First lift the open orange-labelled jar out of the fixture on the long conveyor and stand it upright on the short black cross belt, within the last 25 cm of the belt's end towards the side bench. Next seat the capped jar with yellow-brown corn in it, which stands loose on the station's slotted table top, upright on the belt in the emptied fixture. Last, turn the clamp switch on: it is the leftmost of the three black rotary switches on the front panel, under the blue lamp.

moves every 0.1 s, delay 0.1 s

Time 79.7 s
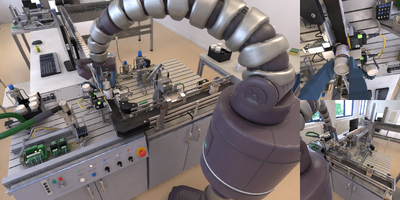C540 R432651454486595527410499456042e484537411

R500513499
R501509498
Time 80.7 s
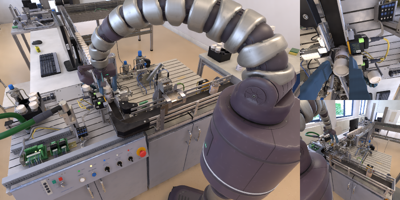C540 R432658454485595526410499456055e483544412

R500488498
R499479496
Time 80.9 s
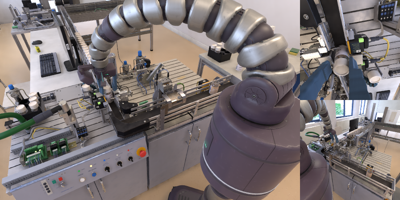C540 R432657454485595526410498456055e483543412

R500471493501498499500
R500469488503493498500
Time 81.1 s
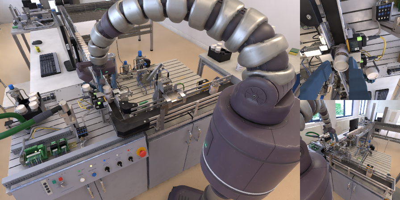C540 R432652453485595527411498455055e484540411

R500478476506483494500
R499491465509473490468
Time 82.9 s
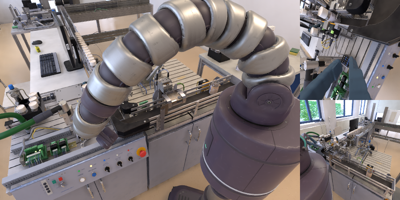C540 R433659390476571566578555469023e482551334

R509518475518477481500
R510516479519478481500e501533474
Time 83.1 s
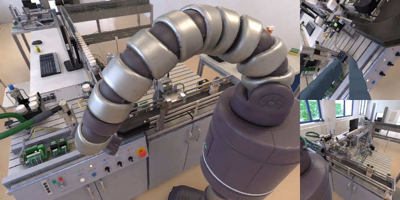C540 R434663384474566571589545490023e482557327

R511518481519479480500
R511519482520480480500
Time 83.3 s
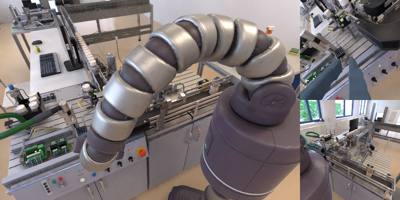C540 R436667379471559575594532511023e483564321

R512519484520481480500
R512519485521482480500
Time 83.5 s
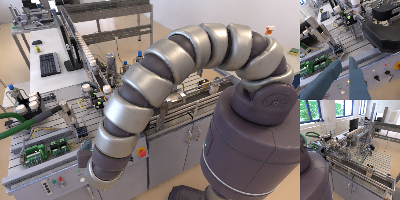C540 R438672375469553579595513529023e484573317

R512520487522483480500
R512522490522483480500
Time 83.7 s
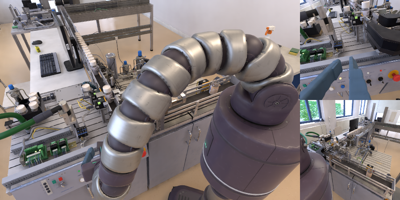C540 R440676372466545582591492542023e485582314

R512522491522483479500
R513520493520485481500
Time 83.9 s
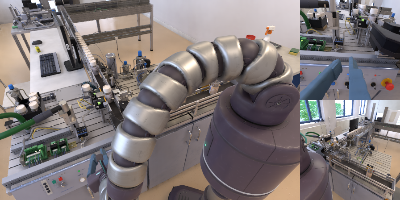C540 R443681370462537585582471549023e487593311

R509510497512491490500
hold
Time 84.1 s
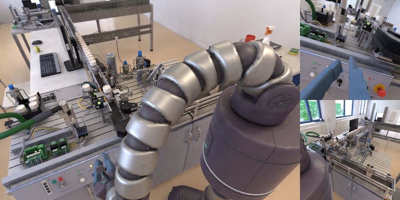C540 R445686368458531586572453552023e489603309

R502499502500500500500
hold
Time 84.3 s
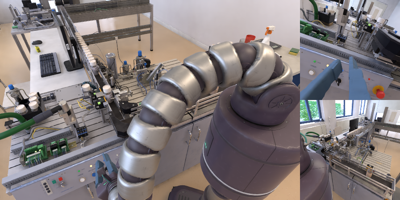C540 R445686368457530585571453552023e490605309

hold
hold
hold
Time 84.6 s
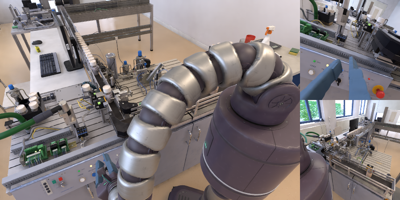C540 R445686368458530585571453552023e490605309

R501499502
hold
hold
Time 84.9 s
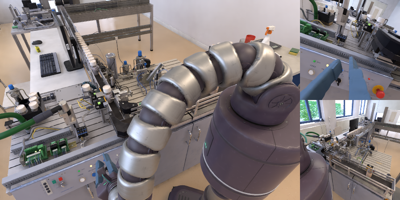C540 R445686368458530585571453552023e490605309

hold
R502500501
R502505501e500507501
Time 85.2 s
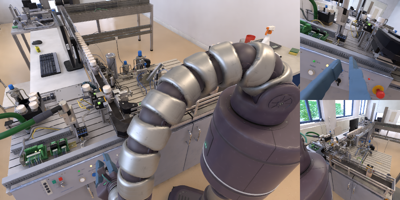C540 R445686368458530585571453552023e490605309

R501511500e500513501
R501517500e500519500
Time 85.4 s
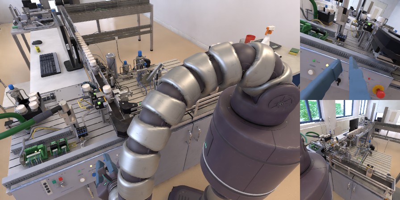C540 R445687369458530585571453552023e490607309

R501522501e499523500
R501525501e500527501
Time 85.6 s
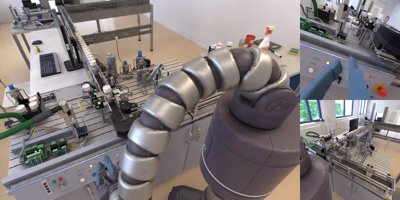C540 R445691368458530585571453552023e490611309

R501522500e500524501
R501519500e500521500
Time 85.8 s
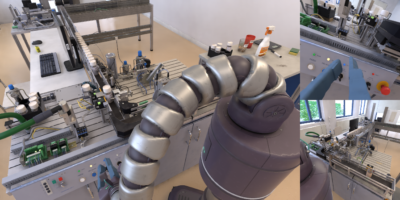C540 R445697369458530586571453552023e490617309

R501517500e500519500
R501518500e500519500
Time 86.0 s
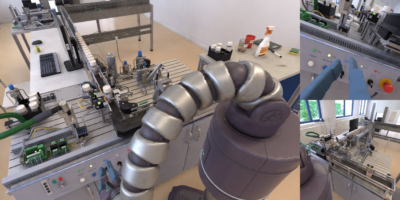C540 R445702369458530586571453552023e490622309

R501517501e499518500
R501518501e499519500
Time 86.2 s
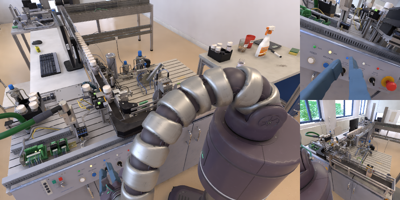C540 R445707368458530585571453552023e490626309

R501520500e500522500
R501521500e500523500
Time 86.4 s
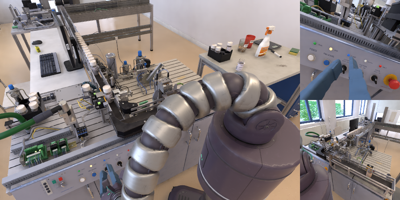C540 R445711369458530585571453552023e490630309

R501518500e500520501
R501518500e500519500
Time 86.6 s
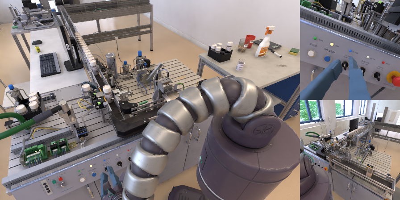C540 R445716369458530585571453552023e490635309

R501516501e499517499
R501510501e499511499
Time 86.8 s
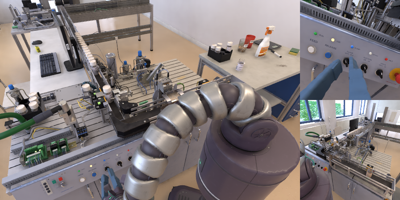C540 R445720368458530585571453552023e490639309

hold
hold
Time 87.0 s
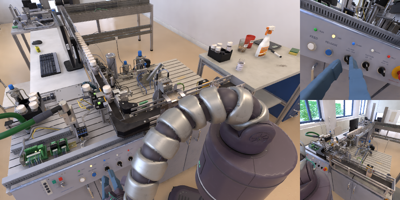C540 R445723368458530585571453552023e490642309

hold
hold
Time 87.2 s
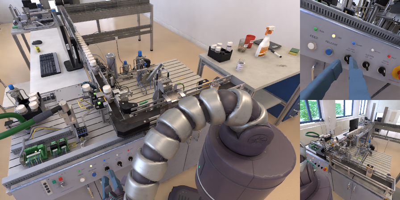C540 R445723369458530585571453552023e490642309

hold
R498502504
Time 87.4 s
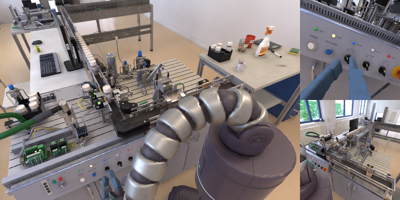C540 R445723369458530585571453552023e490642309

R495504508e495505503
R494504511500499500500
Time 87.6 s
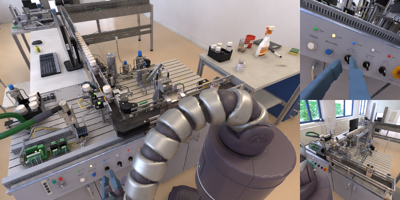C540 R445723369458530586571453552023e490643309

R495503510e495502502
R496503510
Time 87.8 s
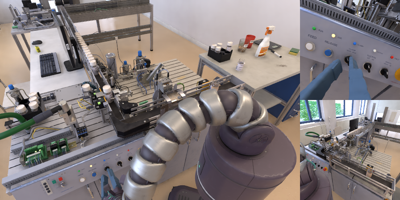C540 R443724371458530586571452552023e489644310

R497502508499500500494e495501500
R498501504
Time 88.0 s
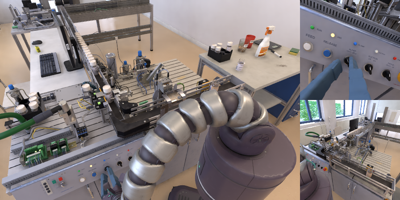C540 R442726374457530585571452552023e488645311

R499499499500500500477
hold
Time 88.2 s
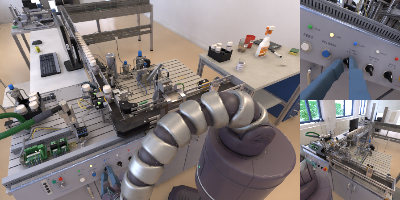C540 R442726375458530585571453552018e487645311

hold
hold
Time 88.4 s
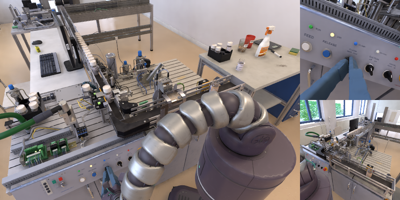C540 R442726374458531585571453552000e487645310

R499499501499501502500
R499499501493505513500e498500494
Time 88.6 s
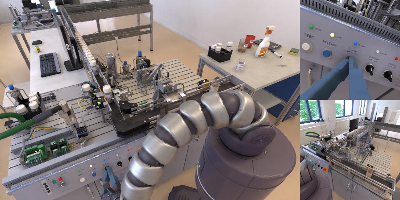C540 R442726374458530585571452552000e487645310

R499499502486509526500
R499499501484511531500
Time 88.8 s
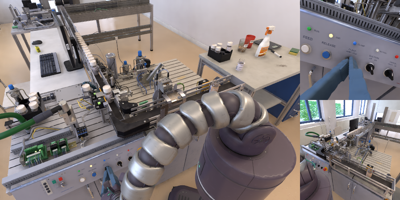C540 R442726375458530586576461551000e487645309

R499500501483512533500e500502502
R499500501483512533500e499502496
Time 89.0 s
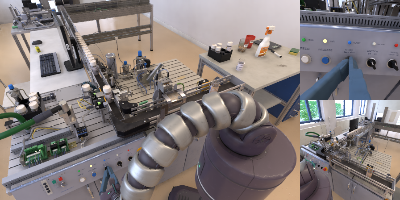C540 R442726375458531585586485548000e487645310

R500499501483512533500
R499499500483512533500
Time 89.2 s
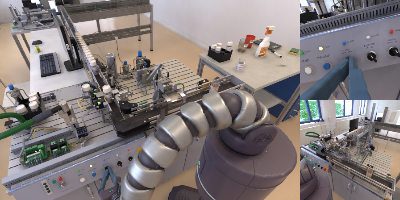C540 R441727374458530585591513540000e487645309

R499499501484511530500e499502501
R499499502490507519500
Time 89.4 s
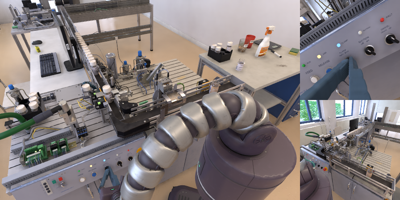C540 R441727374458531585587540529000e487645309

R499499501
hold
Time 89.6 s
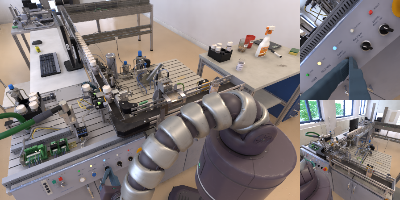C540 R442727374458531585581555520000e487646309

hold
R500498502500500501516
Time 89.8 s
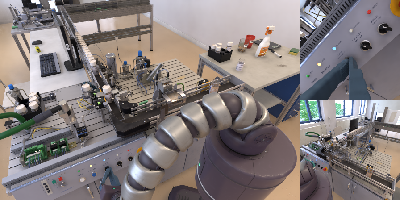C540 R442727374458531585581555519000e487646309

R501498500500500501520
R505493492
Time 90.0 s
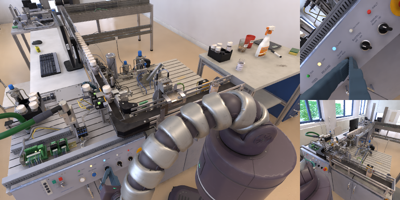C540 R442727374458531585581556520000e487646309

R509487483500500500540
R515483472500500500539
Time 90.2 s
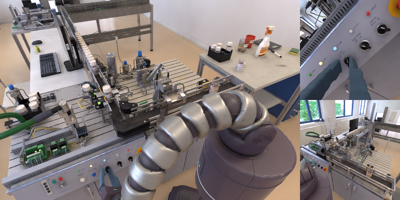C540 R443726372458530585580556520030e488645307

R517479464
R519479465
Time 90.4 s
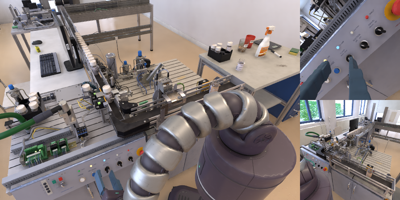C540 R446722365457531585580556520064e490641302

R518483473
R511490485
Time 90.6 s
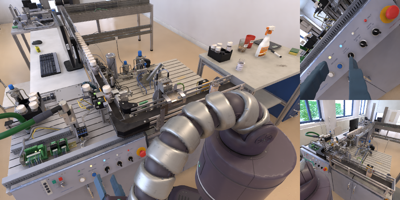C540 R450718358457531585580556520064e494637296

R504495496
hold
